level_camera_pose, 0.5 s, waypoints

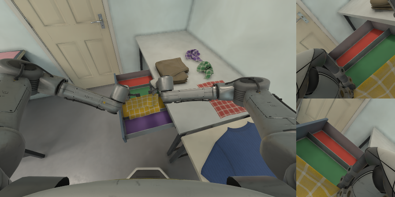R 35 601 526, -2 100 6, -36 -7 93, 0, tips 17 40 135, 24 53 135, 7 59 136, -11 51 131. L -142 600 476, -2 100 7, 16 7 -98, 0, tips 18 -45 134, 27 -56 136, 6 -54 135, -11 -51 132. Base. Head 0 52. Camera 1471, 0 79 62, 100 0 0
R509650382498600506464493593000t500500500i500500500m500500500r500500500 L465650369498600507516507402000t500500500i500500500m500500500r500500500 B500500500 E500500

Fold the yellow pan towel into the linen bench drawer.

R507655389498600507464493593000t504534485i496482491m499487494 L463655376498600507516507402000t503470485i493519491m499510494
